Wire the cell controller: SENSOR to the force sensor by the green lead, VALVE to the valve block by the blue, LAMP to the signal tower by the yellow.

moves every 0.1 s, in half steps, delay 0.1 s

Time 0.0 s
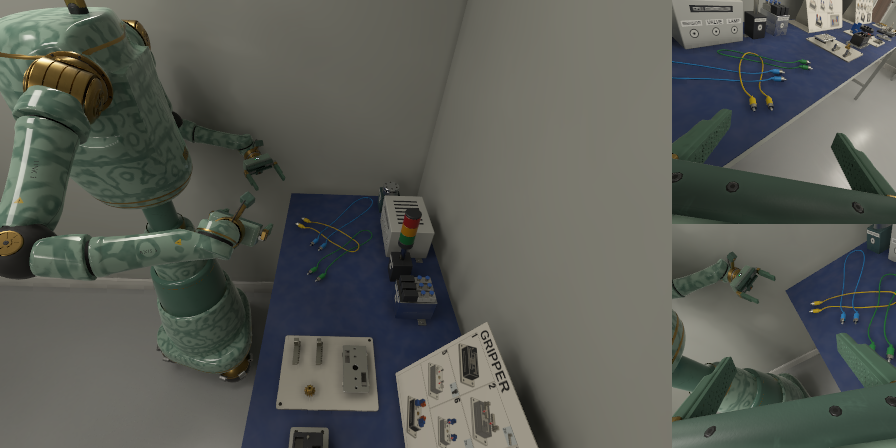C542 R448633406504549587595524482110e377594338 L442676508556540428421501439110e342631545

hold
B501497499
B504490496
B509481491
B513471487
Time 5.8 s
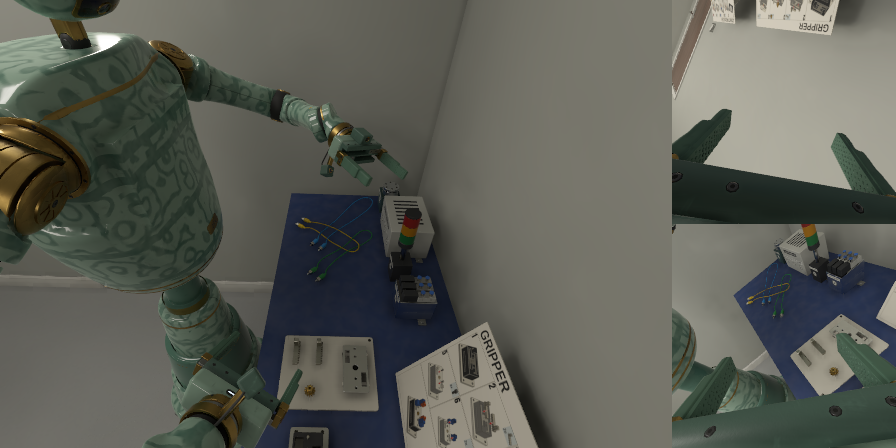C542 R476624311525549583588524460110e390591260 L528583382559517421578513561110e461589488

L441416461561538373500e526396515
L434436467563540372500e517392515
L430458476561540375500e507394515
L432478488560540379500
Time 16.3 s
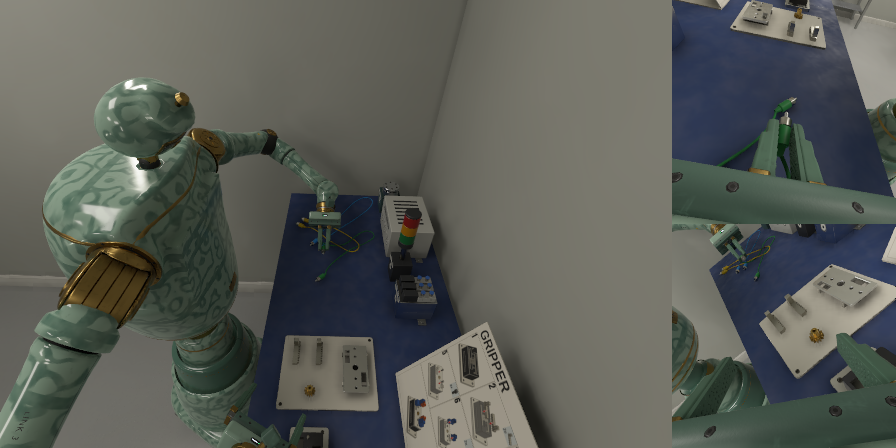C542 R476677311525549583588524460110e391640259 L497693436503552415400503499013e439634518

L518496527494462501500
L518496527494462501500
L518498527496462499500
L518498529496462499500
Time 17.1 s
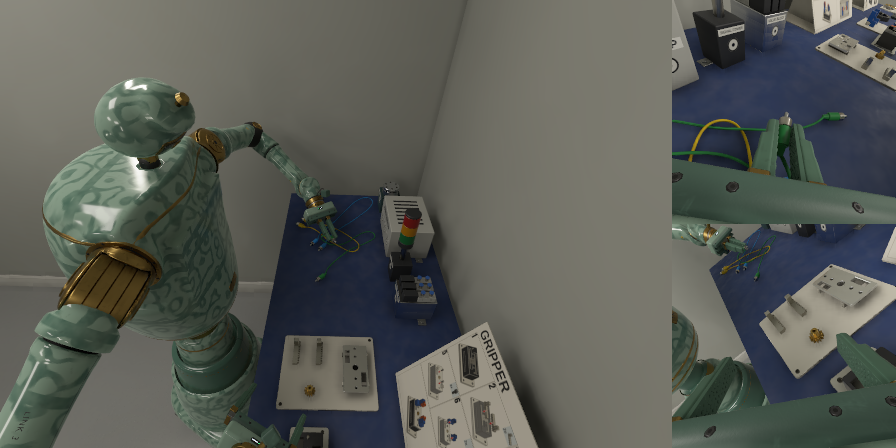C542 R476677311525549583588524460110e391640259 L505692449549546426417500445013e425630523

L533498540498462502500
L539498547501464504500
L545496550503464505500
L548496553506462507500
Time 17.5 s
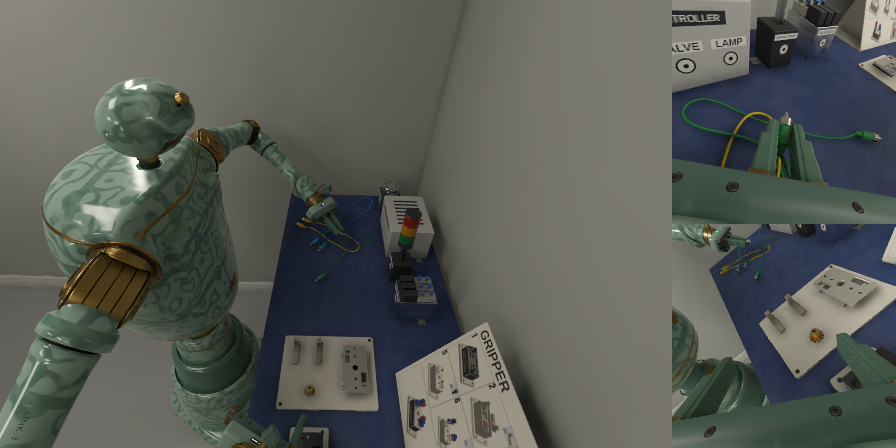C542 R476677311525549583588524460110e391640259 L512692457564548440432498426013e424629524

L548498555506462507500
L545498556504462507500
L545500556504462507500
L545498556506462507500
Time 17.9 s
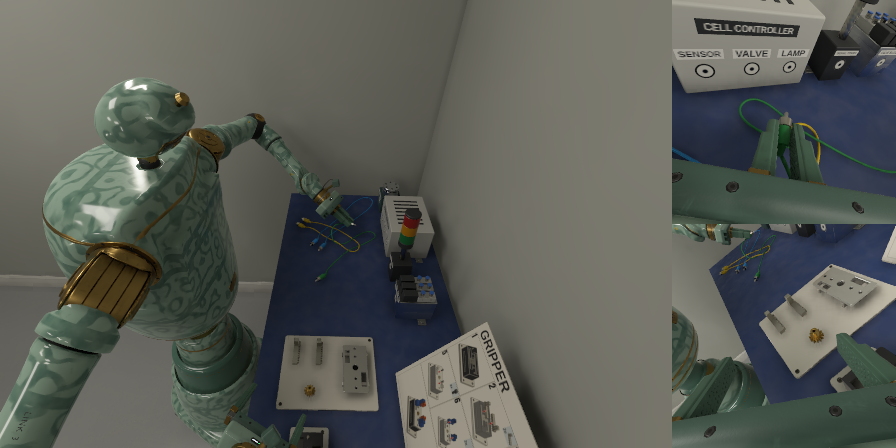C542 R476677311525549583588524460110e391640259 L522692469575553461456498410013e430623524

L544498554506462507500e521498493
L544500552504464507500
L542512544504466507500
L538520537503468505500
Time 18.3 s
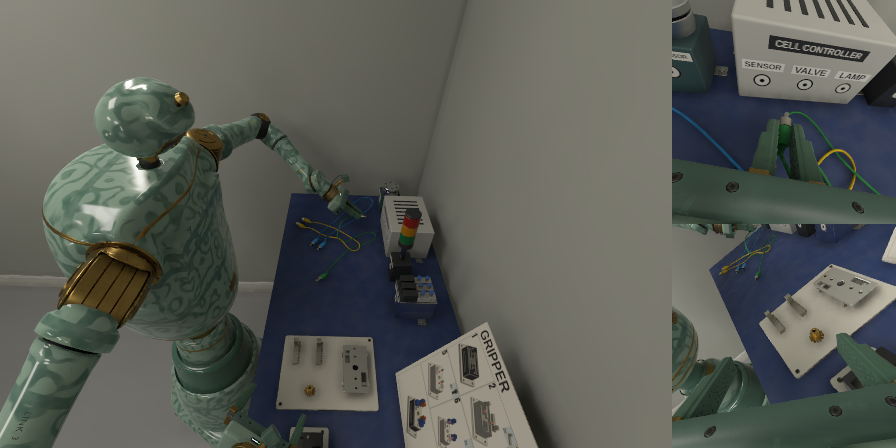C542 R476677311525549583588524460110e391640259 L533693482580559487485499401013e437622522

L529526522502474502500
L521526510500482500500
L509518502500492500500
hold
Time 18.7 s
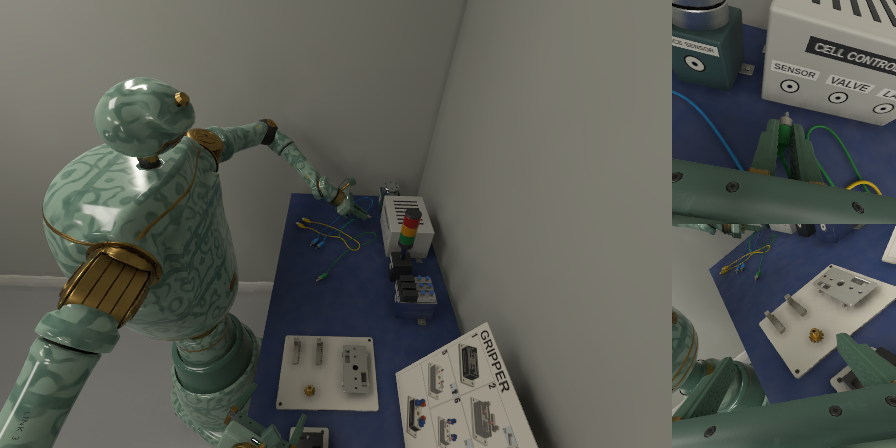C542 R476677311525549583588524460110e391640259 L538698485580560499499500400013e442626519

hold
hold
hold
hold
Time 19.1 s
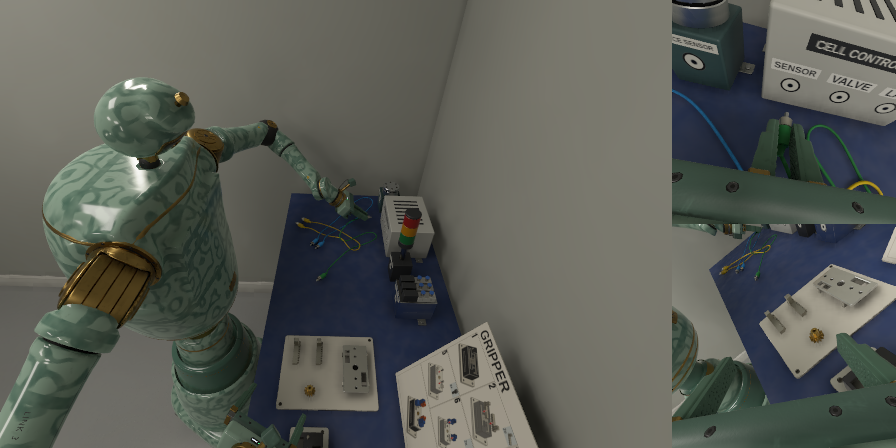C542 R476677311525549583588524460110e391640259 L537698485580560499498500400013e442626519

hold
L516498501500500502500
L533500501501500504500
L541502500499500506500
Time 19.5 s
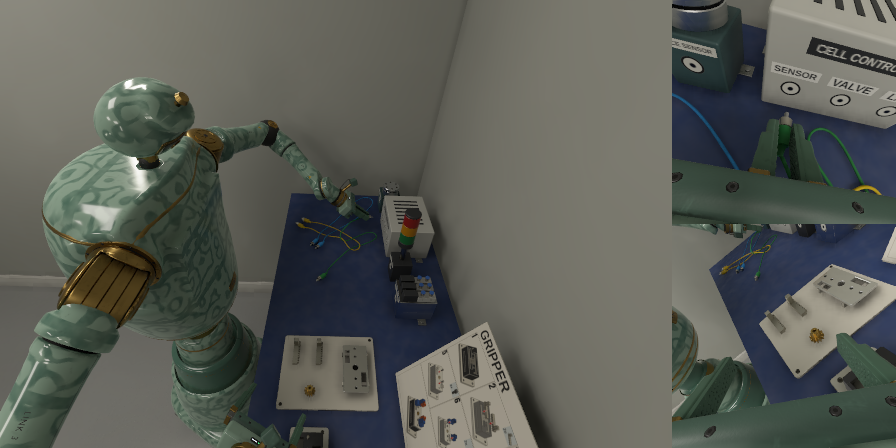C542 R476677311525549583588524460110e391640259 L541698485579561499498500400013e444626517

L541500500
L535496499500502502500
L526498499
L522498499
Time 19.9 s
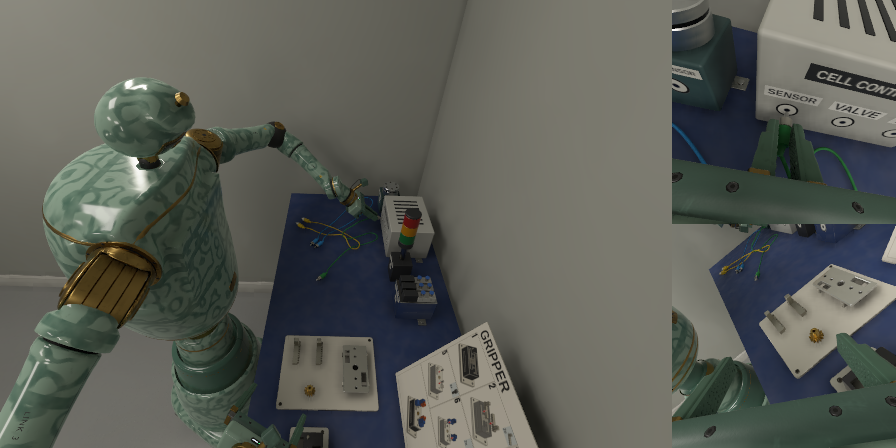C542 R476677311525549583588524460110e391640259 L549698485578563498497500400013e450626514

L522498499
L524498499
L525498501
L520498500
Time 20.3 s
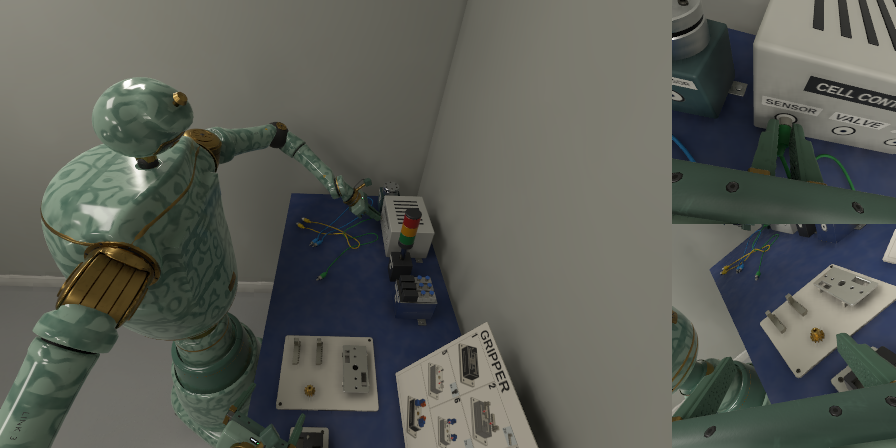C542 R476677311525549583588524460110e391640259 L551698485577564498497500400013e452625513

hold
hold
hold
hold
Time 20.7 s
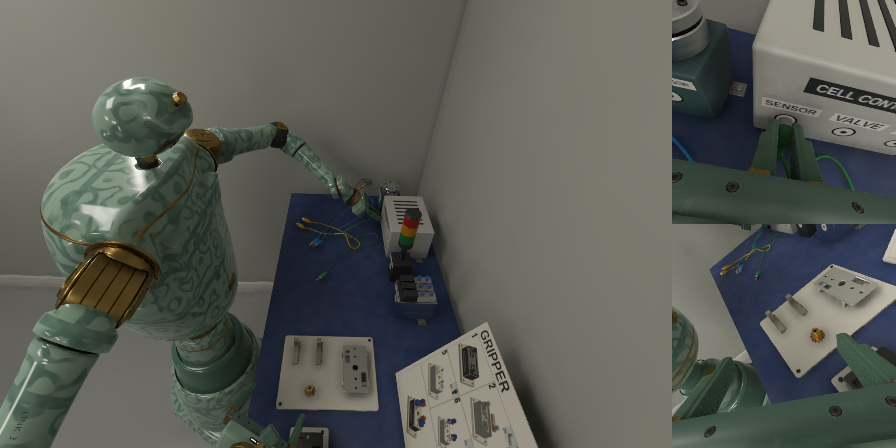C542 R476677311525549583588524460110e391640259 L551698485577564498497500400013e453625512

L516498501
L508498500
L498498500
hold
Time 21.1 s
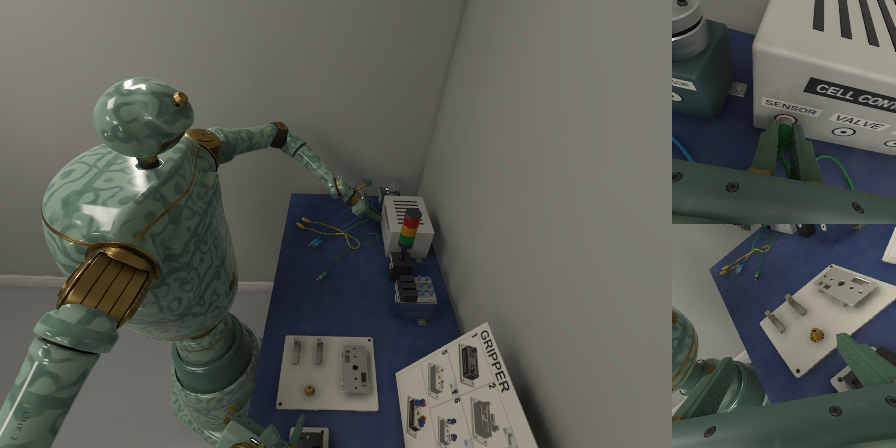C542 R476677311525549583588524460110e391640259 L551698485577564498497500400013e452625513

L498498498
hold
hold
L498498498500500500500
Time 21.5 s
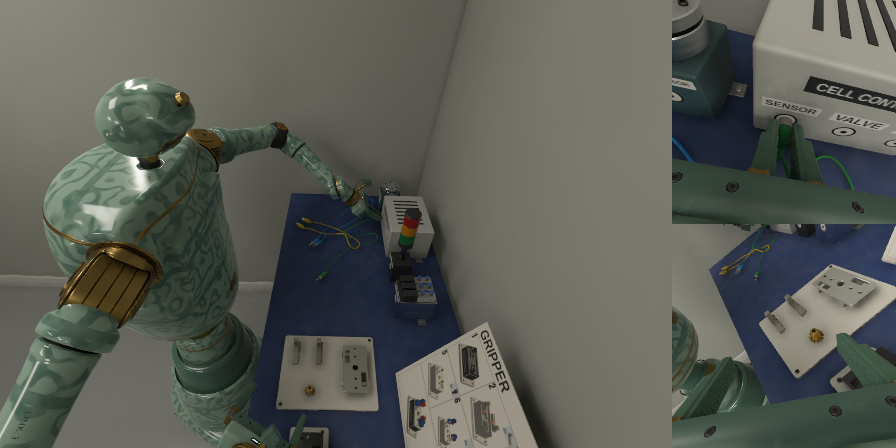C542 R476677311525549583588524460110e391640259 L551698485578563498497500400013e452626513

hold
L498498500500500500517
hold
hold
hold
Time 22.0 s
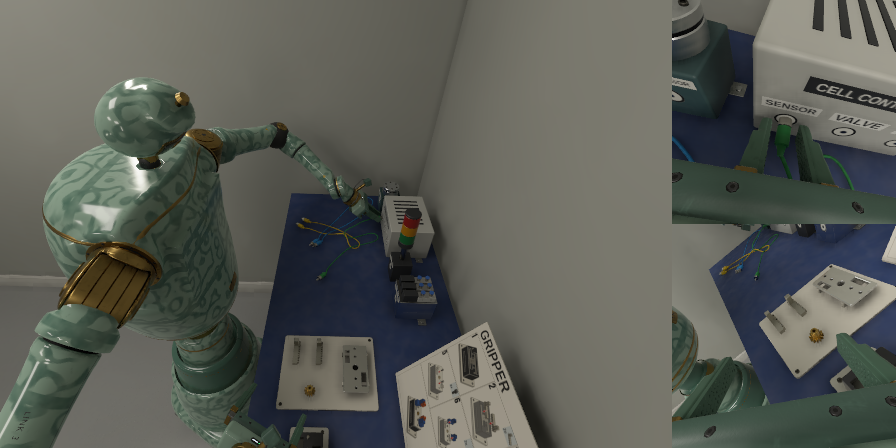C542 R476677311525549583588524460110e391640259 L550698485577563498498500400030e452626513

L498498500500500500519
L487488499
L475474499500502500500
L463466491498508498500
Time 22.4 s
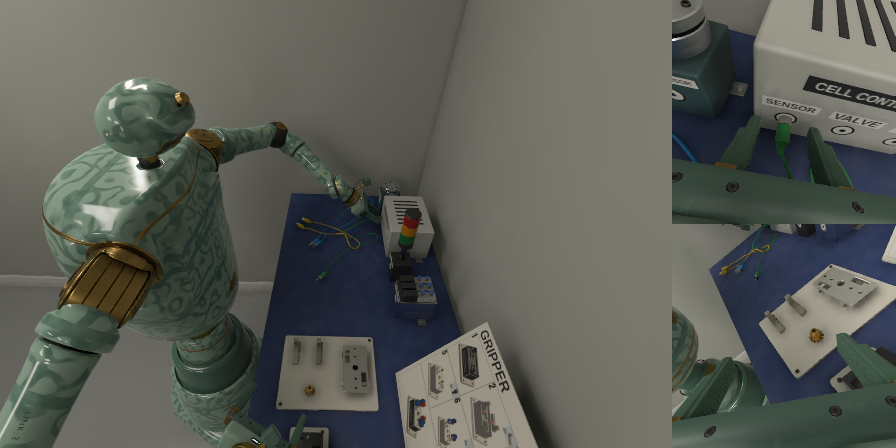C542 R476677311525549583588524460110e391640259 L549697485577563498498500400049e451625514

L457466482497516497500
L463476469496526493500
L473490459494534491500
L476498456494538491500
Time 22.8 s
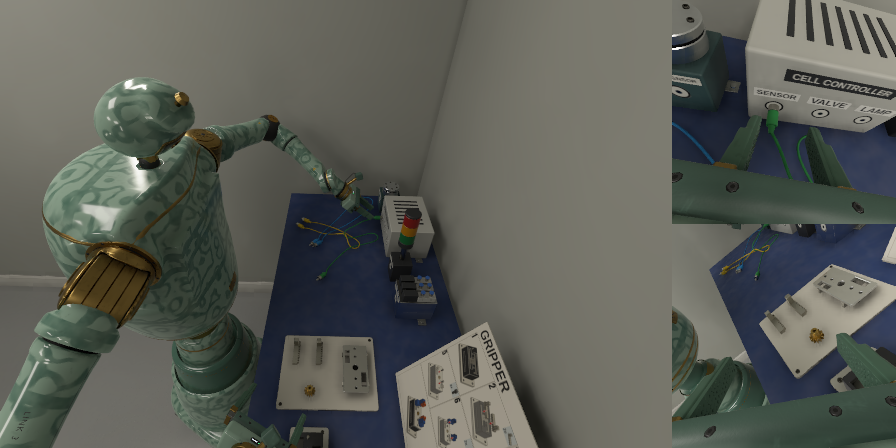C542 R476677311525549583588524460110e391640259 L541690480579560486483498401049e442622519

L476498454494538491500
L474498454494538491500
L474496456494538491500
L474498456494538491500
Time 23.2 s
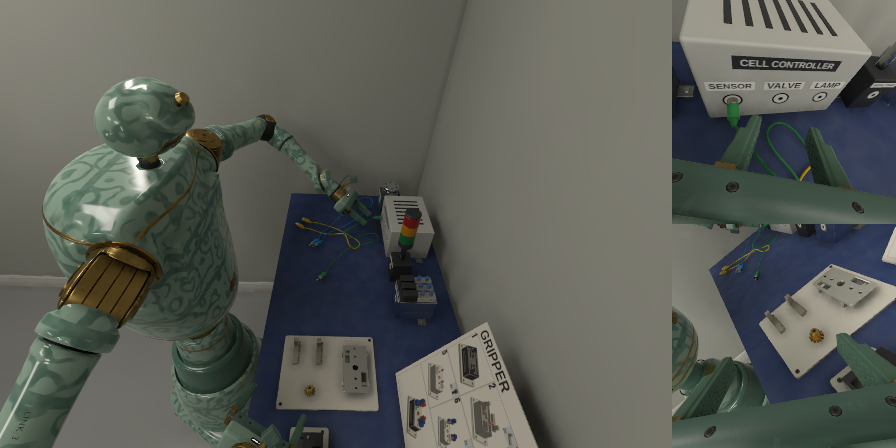C542 R476677311525549583588524460110e391640259 L536690471576555464460496409049e440622520

L474498454494538491500
L474498454494538493500
L474496454494538491500
L472496457494538491500
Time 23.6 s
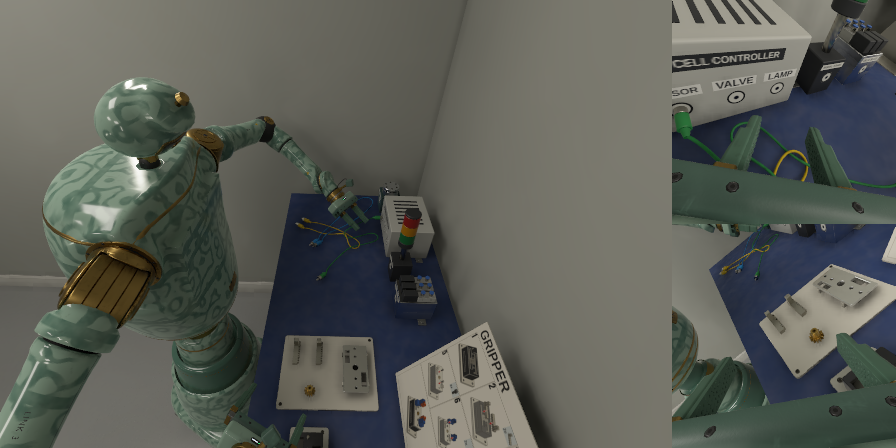C542 R476677311525549583588524460110e391640259 L531689461566548442436496424049e440624520

L471498459494538491500
L470498457496538493500
L470498457496538493500
L471498459499536494500e528498486
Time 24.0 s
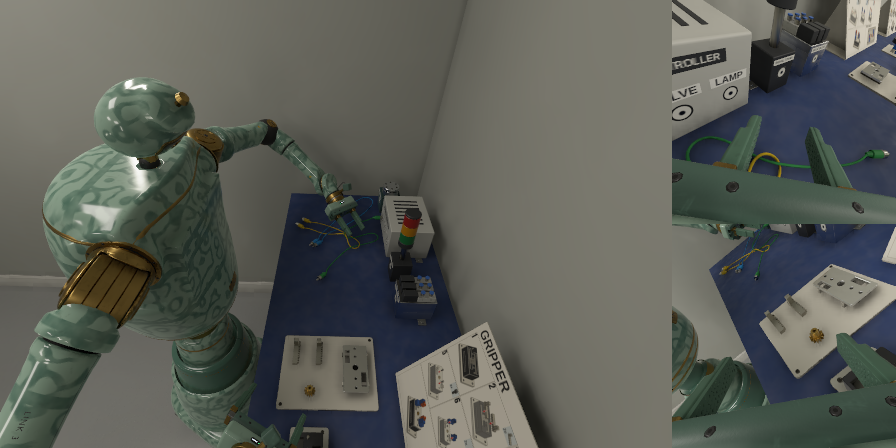C542 R476677311525549583588524460110e391640259 L524689451547541422415499448049e443626518

L469500460503538497500
L469500460506538499500
L469502462508538500500
L469502462510538500500
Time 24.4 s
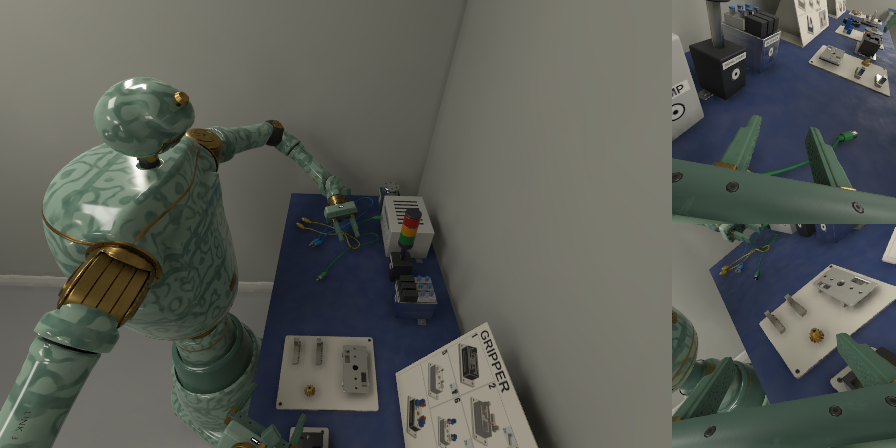C542 R476677311525549583588524460110e391640259 L517689442525542413404502473049e450624515

L469502462510538500500
L470502463510536500500
L470500463510538500500
L468500464508538500500
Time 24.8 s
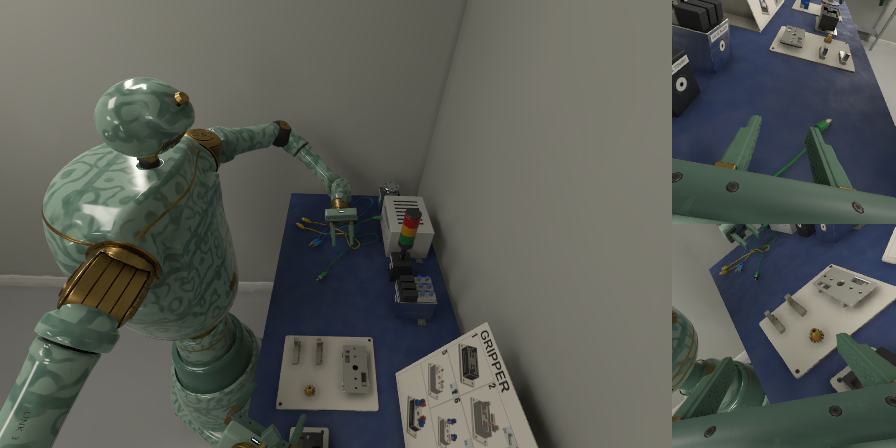C542 R476677311525549583588524460110e391640259 L511690434500549413400503501049e458622509

L468502464508538498500
L468502464510538498500e542484465
L470500465510538500500
L471500467510538500500
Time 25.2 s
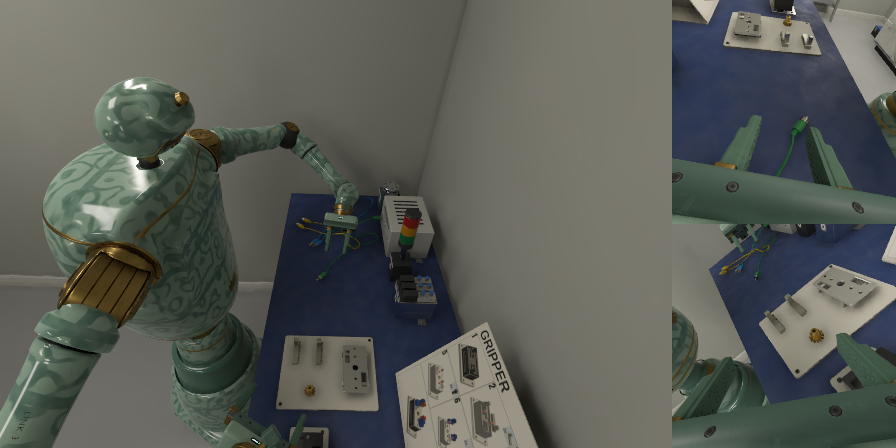C542 R476677311525549583588524460110e391640259 L505690427479553418404503526049e464621504

L471502467510536500500
L471512469508536500500
L474522475506536499500
L480530482504530499500
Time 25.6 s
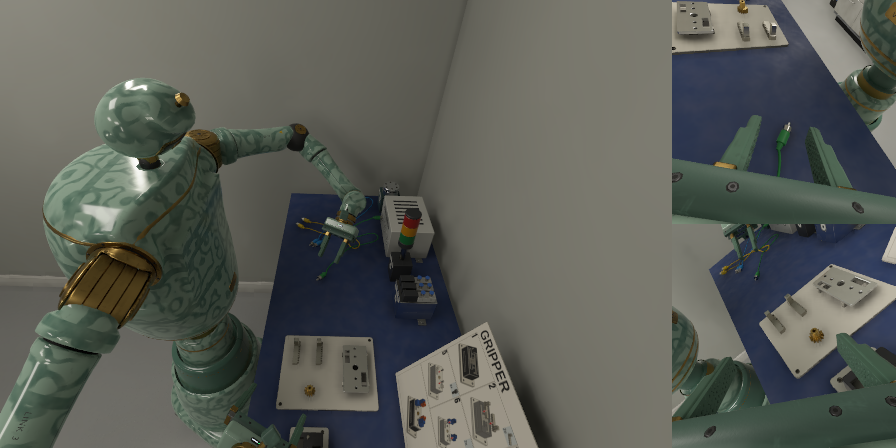C542 R476677311525549583588524460110e391641259 L498692420456559432416501555049e474620492

L488534490502520500500
L493522497502510500500
L498508500
L500500500500500500500
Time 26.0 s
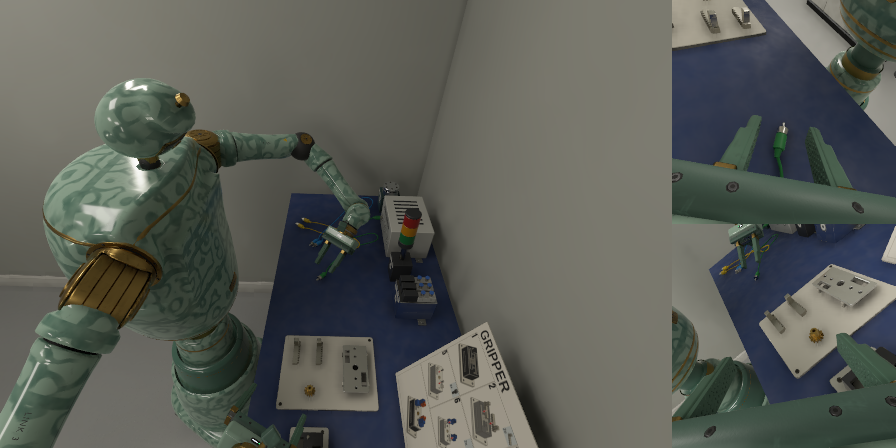C542 R476677311525549583588524460110e391641259 L496697418448560439424500565049e477622487

hold
L500500500500500500480
L496514499500502500500
L493528497500506500500
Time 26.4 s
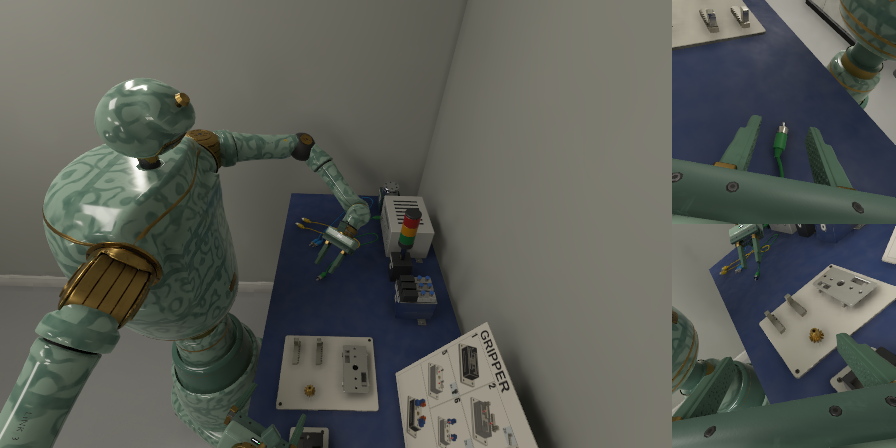C542 R476677311525549583588524460110e391641259 L496698418448560440424500565029e477623486

L491538496500506500500
L493540495500506500500
L495532497e504516481
L498520498
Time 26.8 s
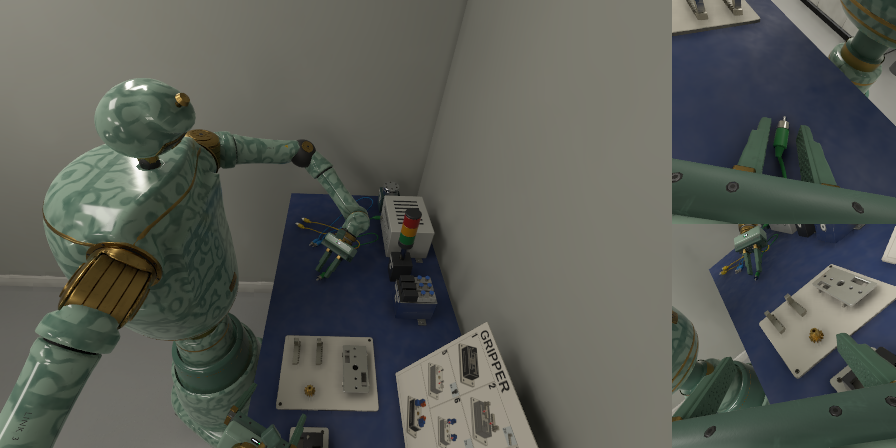C542 R476677311525549583588524460110e391641259 L494705417445560442427500568029e478628483

hold
hold
hold
L498504500502500500471
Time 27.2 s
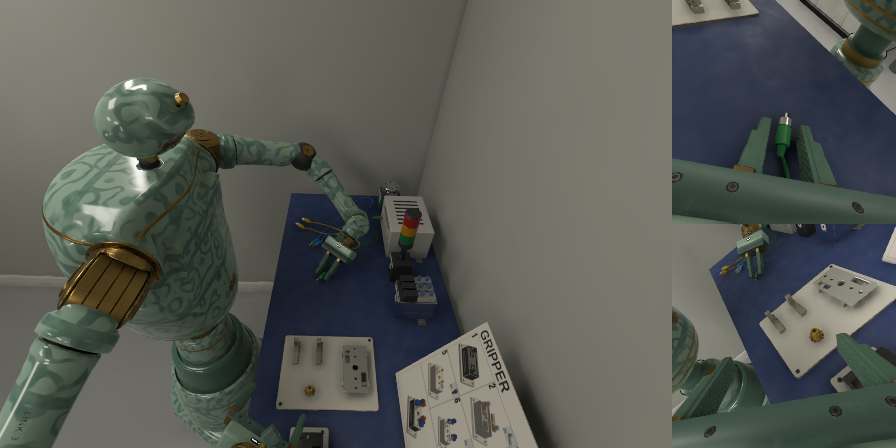C542 R476677311525549583588524460110e391640259 L494707417445560442427500569029e478629481

hold
L498504500
L498504500500500500500
L498502500
L498488500
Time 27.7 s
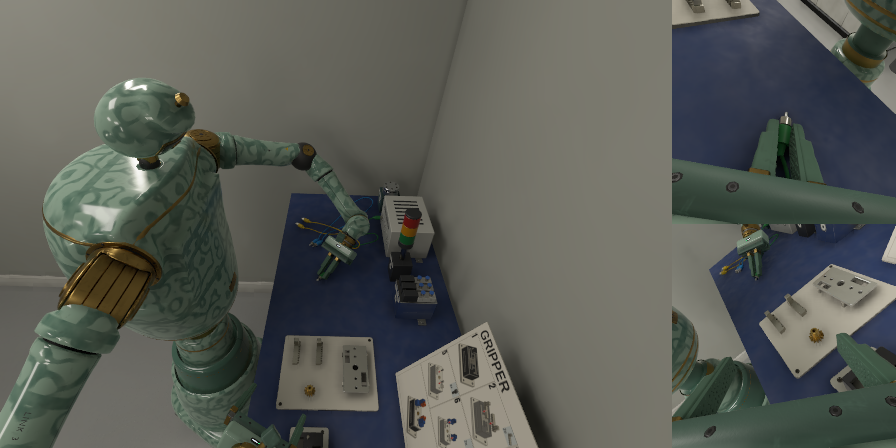C542 R476677311525549583588524460110e391641259 L494707417445560442427500569013e478629481

L498468500
L502446508500494500500
L506440517500488500500
L514454530500480500500
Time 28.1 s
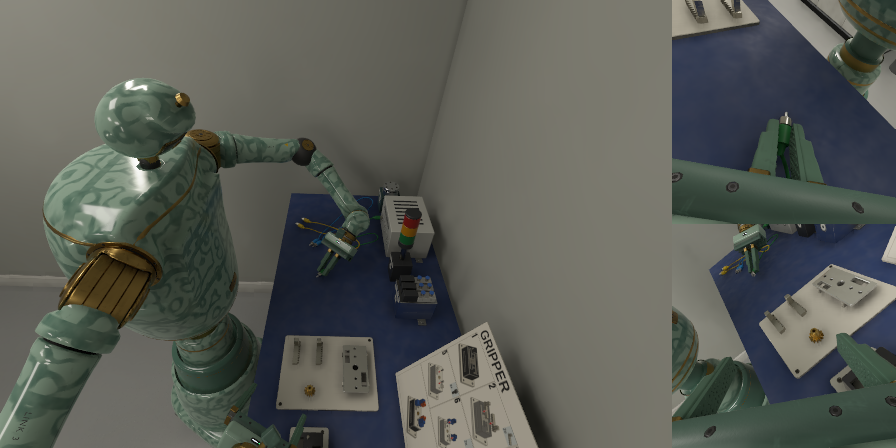C542 R476677311525549583588524460110e391641259 L494701417446560441426500567013e477624485

L521478541498472500500
L526492548498466500500
L527496550500462500500e464492551
L525496552500462500500e465492546
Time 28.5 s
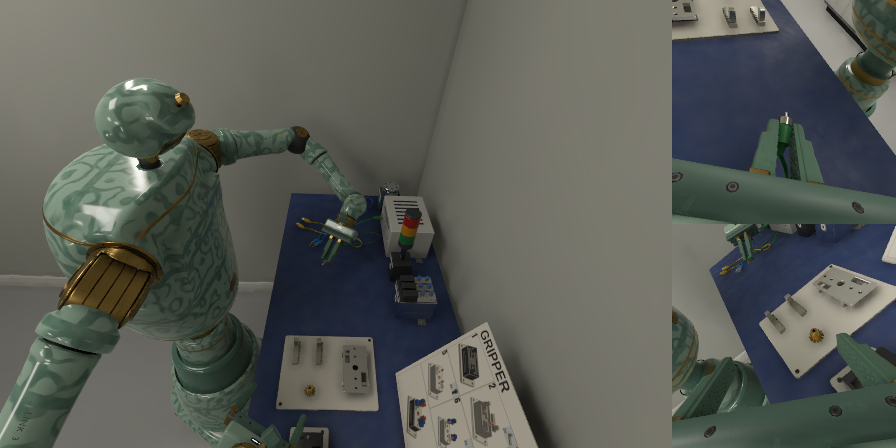C542 R476677311525549583588524460110e391640259 L499695427461560430413500549013e469620499

L525498552500462500500
L527498551500464500500
L528498553500464500500
L528498555500462500500
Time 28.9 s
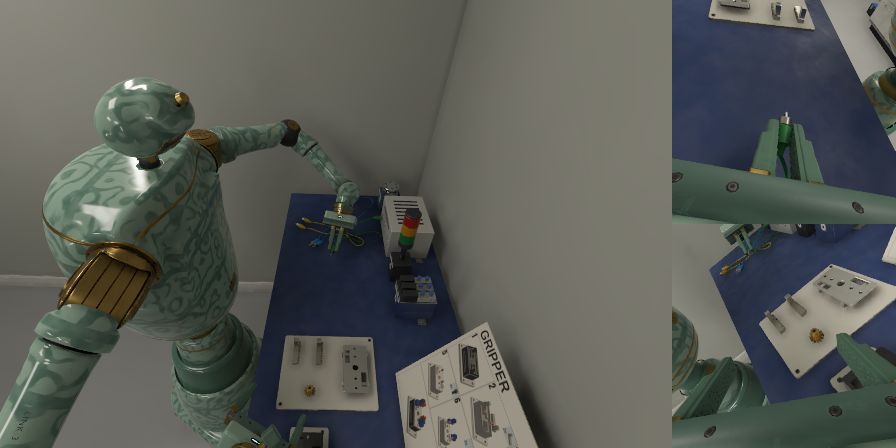C542 R476677311525549583588524460110e391640259 L505694438482560422403500523013e460619508

L528496553500462500500
L528496553498464500500
L528498555500464500500
L528498555500462498500
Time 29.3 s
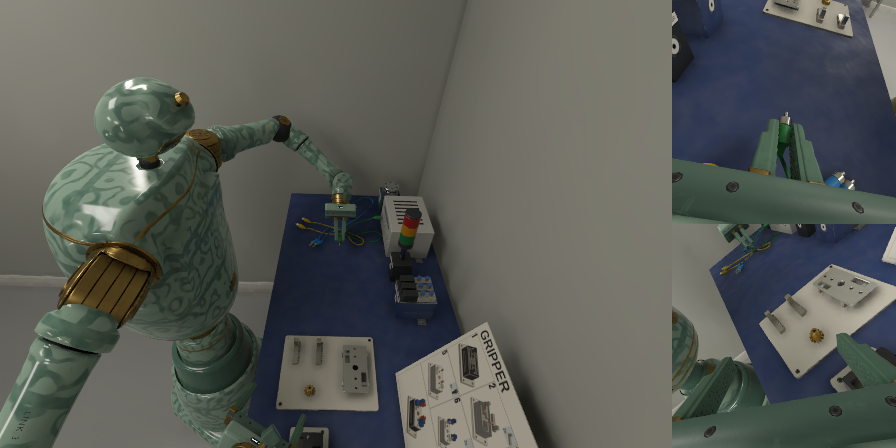C542 R476677311525549583588524460110e391640259 L511694450504560420400499495013e452619514

L528496555500462498500
L527498558500462500500
L526498556500464500500
L528496555500464500500e476492513
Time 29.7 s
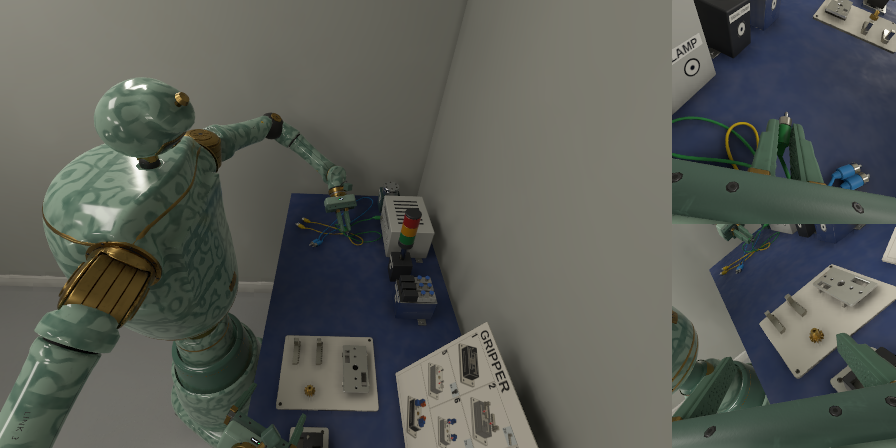C542 R476677311525549583588524460110e391640259 L517693462526560424406499467013e444619519

L528496557500462500500e476490513
L527496560500462498500
L525498560500462498500
L525498560500462500500
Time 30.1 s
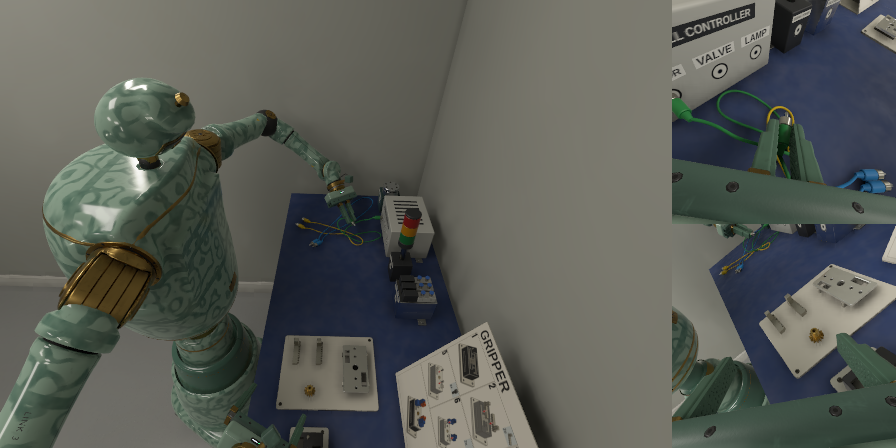C542 R476677311525549583588524460110e391641259 L524693474546560434418500442013e439618521

L525498558500462500500
L527496558502464500500
L525496560502464500500
L525498560500462500500
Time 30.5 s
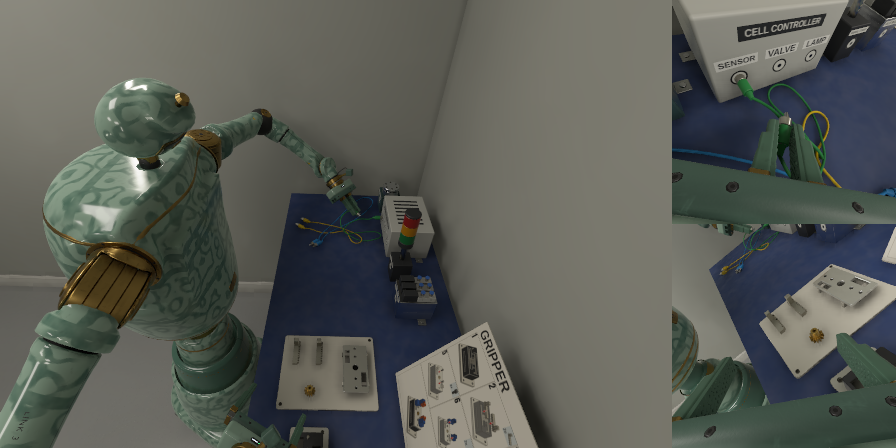C542 R476677311525549583588524460110e391640259 L529692487562560450437500422013e436617523

L523498561500462500500
L523496562500462500500
L523496562500462498500
L523498561500462500500
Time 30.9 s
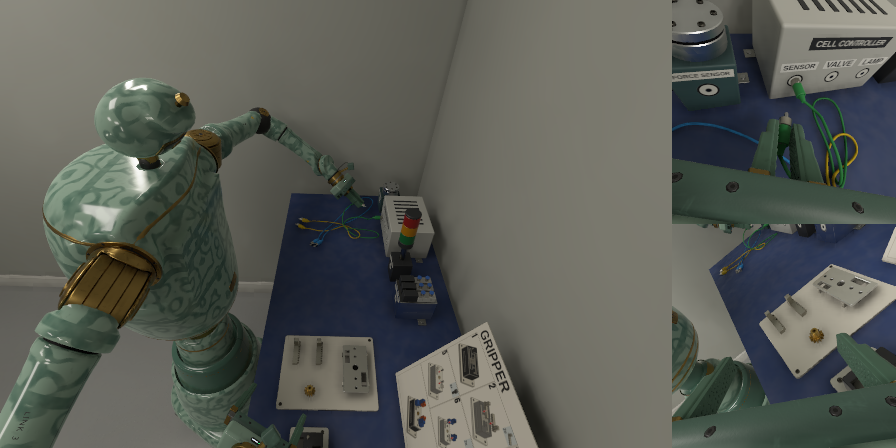C542 R476677311525549583588524460110e391640259 L535692501574560469462499408013e435617523

L523500561500464500500
L525508552502466500500
L523522542502468500500
L521528524500474500500
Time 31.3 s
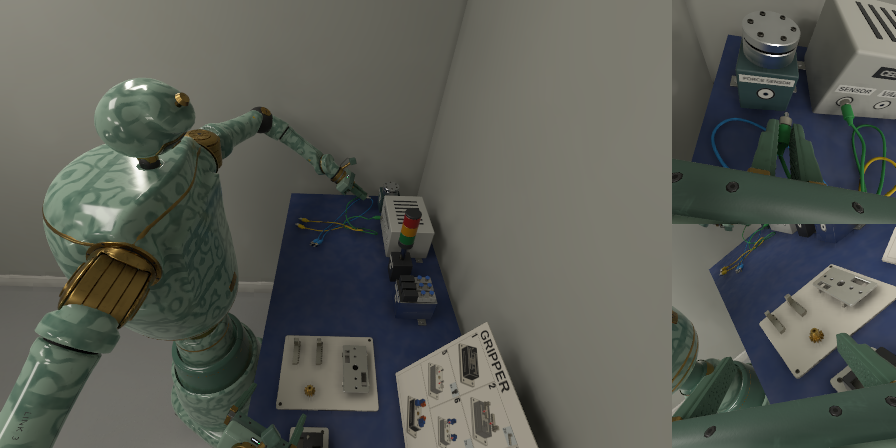C542 R476677311525549583588524460110e391640259 L540693513579560489487500401013e439617522

L517528511500484500500
L509518502502492500500
hold
hold
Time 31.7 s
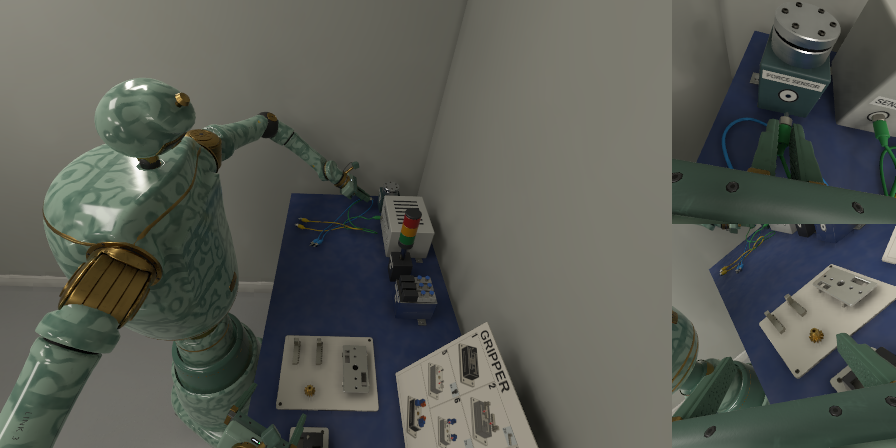C542 R476677311525549583588524460110e391640259 L543698515580560498498500400013e442620520

hold
hold
hold
L513498501500500502500
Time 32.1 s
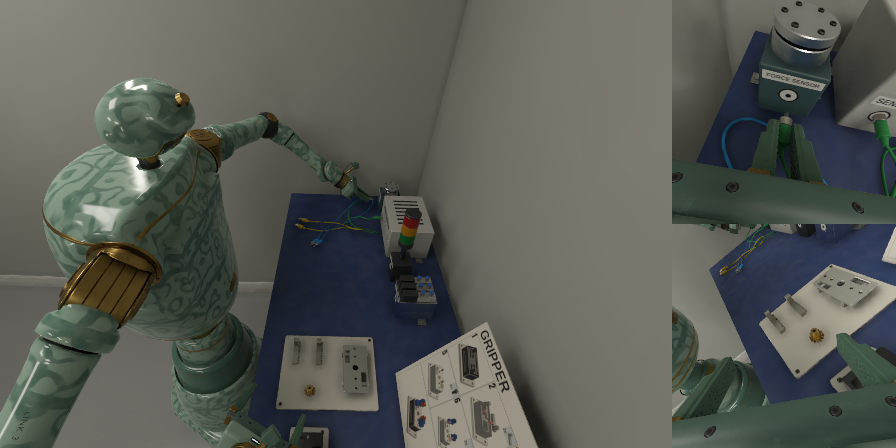C542 R476677311525549583588524460110e391640259 L543698515580560498498500400013e442620520

L527498502
L533498501
L529498500
L525498501500500500500
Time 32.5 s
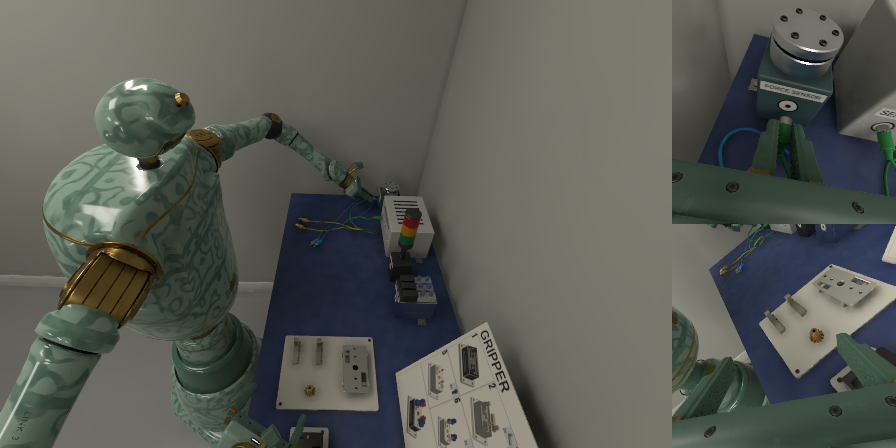C542 R476677311525549583588524460110e391640259 L548698516579561498498500400013e448619517

L522498499
L522498499
L525498501
L523498501
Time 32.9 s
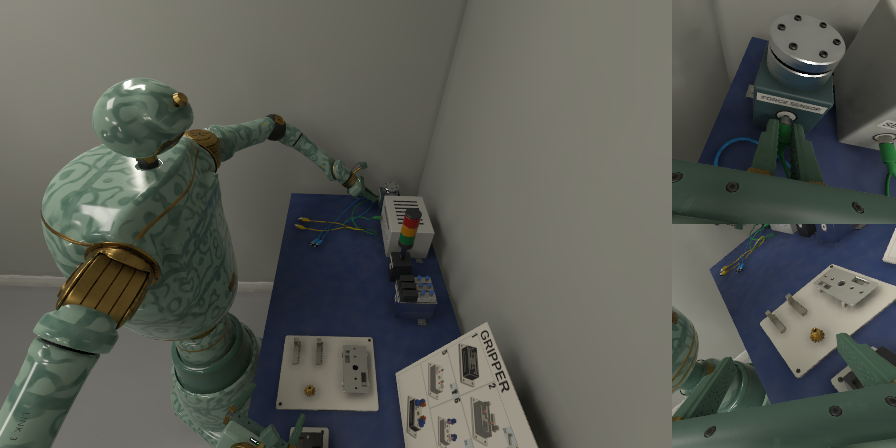C542 R476677311525549583588524460110e391640259 L551698515579562498497500400013e451620515

hold
hold
L506498501
L498496500
